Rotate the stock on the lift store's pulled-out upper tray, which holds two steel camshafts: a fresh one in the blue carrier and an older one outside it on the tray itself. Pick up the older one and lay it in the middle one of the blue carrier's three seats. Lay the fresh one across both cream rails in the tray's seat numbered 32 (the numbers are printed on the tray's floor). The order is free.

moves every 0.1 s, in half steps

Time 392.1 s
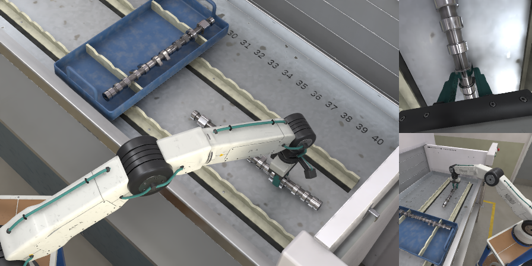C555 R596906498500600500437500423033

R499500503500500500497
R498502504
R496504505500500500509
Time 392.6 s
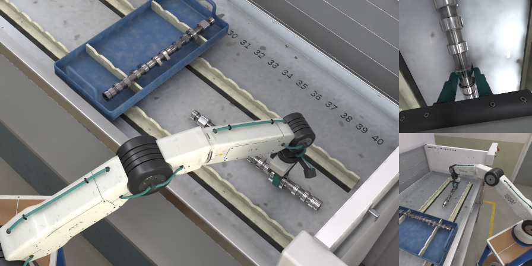C555 R596906498501600499436500423034

R491510508
R492510507
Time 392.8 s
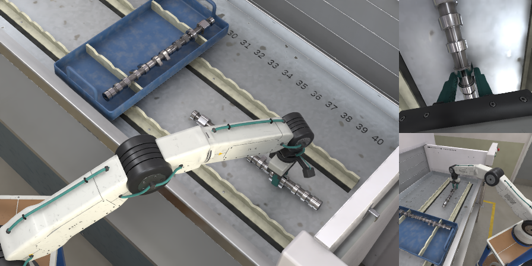C555 R596906499501600499436500423034

R492510507
R496510505501500502490
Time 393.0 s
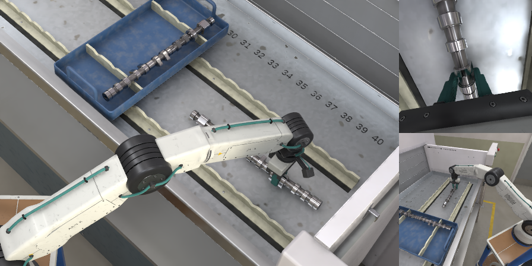C555 R595907499501600500436500423032

R498508501501500502514
R500500500500500500500
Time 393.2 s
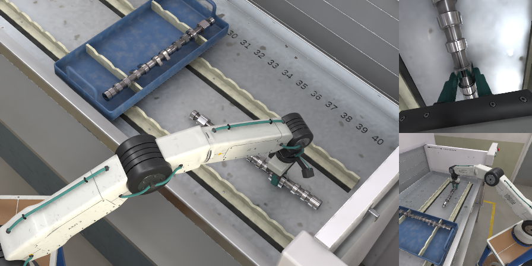C555 R595907499501600500436500423024

hold
R498498501500500500509
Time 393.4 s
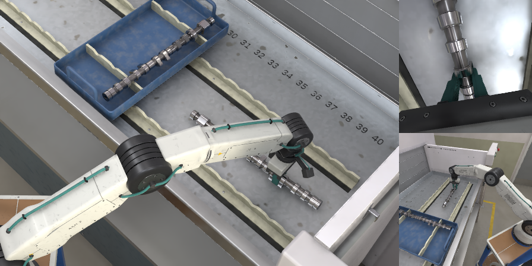C555 R595907499501600500436500423026

hold
hold
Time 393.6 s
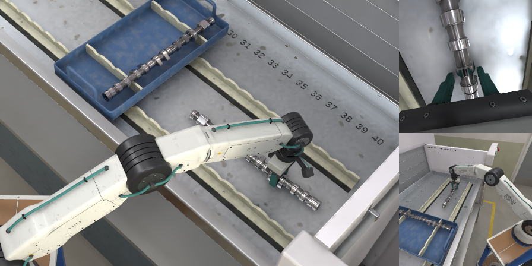C555 R595907499501600500436500423035

hold
R502502499500500500490
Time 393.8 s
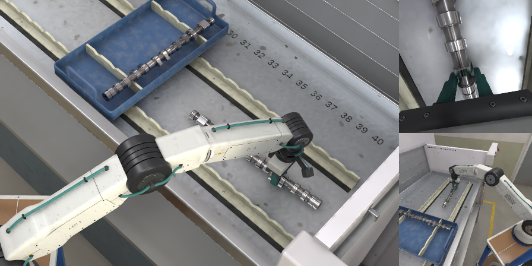C555 R595907500501600500436500423034

R503506501500500500490
R503506501500500500490
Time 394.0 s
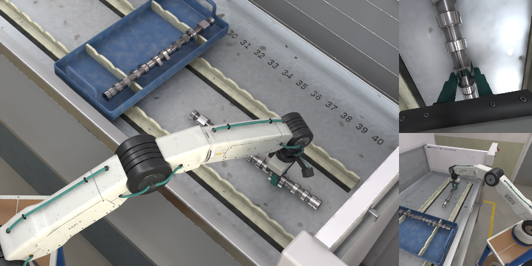C555 R595907500500600499436500423034

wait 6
R500500500500500500500
hold
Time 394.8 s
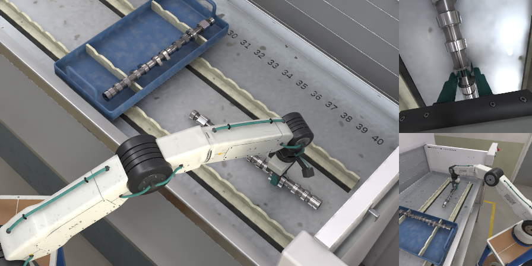C555 R595907500500600499436499423034

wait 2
R500500500500500500514
R500500500500500500507
hold
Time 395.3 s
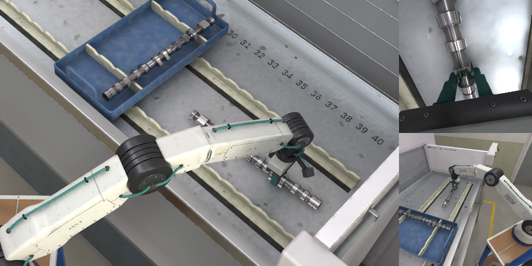C555 R595907500500600499436499423046

hold
hold
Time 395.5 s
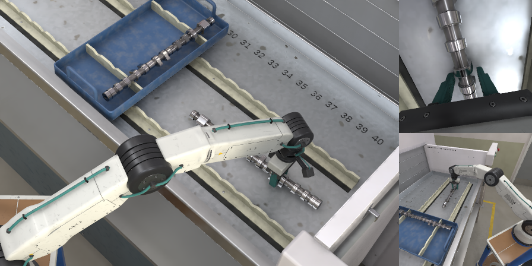C555 R595907500500600499436499423045

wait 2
R500498500
R500496500
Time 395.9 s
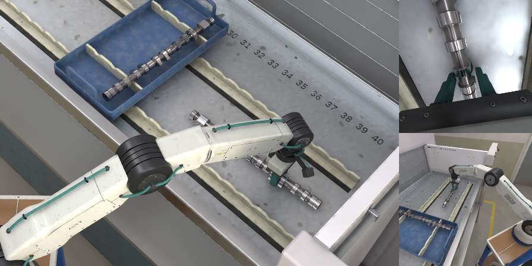C555 R595907500500600499436499423041

R501492502
R499492503
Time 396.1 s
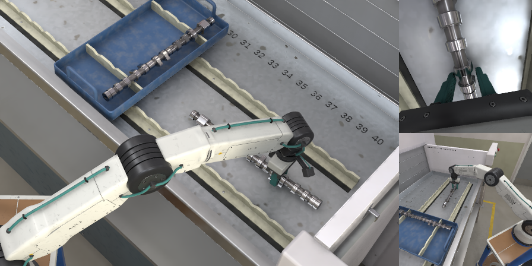C555 R595906500500600499436499423041

R498496501
hold
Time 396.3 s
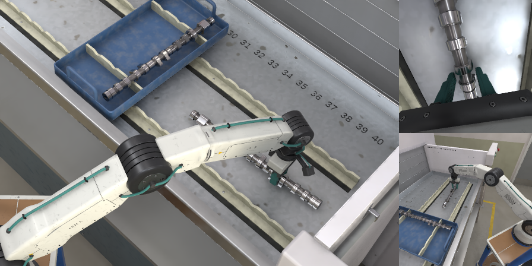C555 R595906500500600499436499423041

hold
R500500500500502500492
